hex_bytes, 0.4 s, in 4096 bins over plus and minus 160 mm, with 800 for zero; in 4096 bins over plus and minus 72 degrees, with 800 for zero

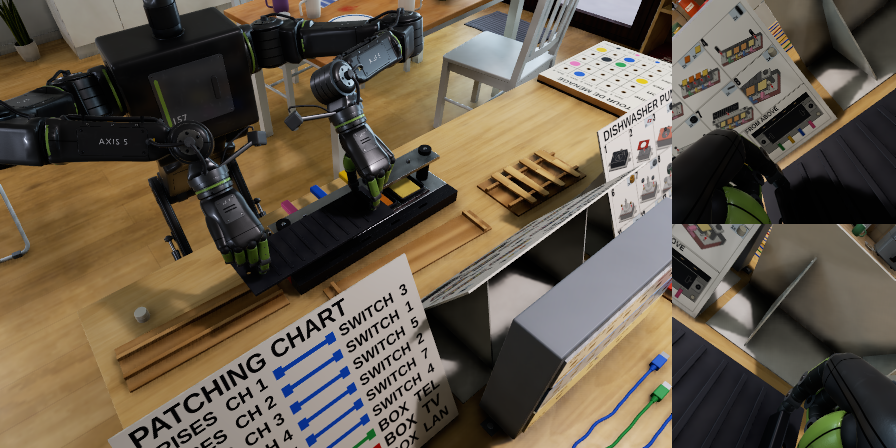R -169 611 521, 0 100 0, 59 0 -81, 22, tips 15 21 124, 16 70 125, 6 45 63, -10 42 56, -22 42 51. L 26 610 669, 0 100 0, -59 0 80, 21, tips 16 -22 124, 15 -71 125, 6 -45 63, -10 -43 56, -22 -41 51. Base. Camera 767, -3 71 70, 100 5 0

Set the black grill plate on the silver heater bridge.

BEF666798800800800EED80080080080080080080080080080080080080080080042F9C47B9800800800F21800800800800800800800800800800800800800800800800800800
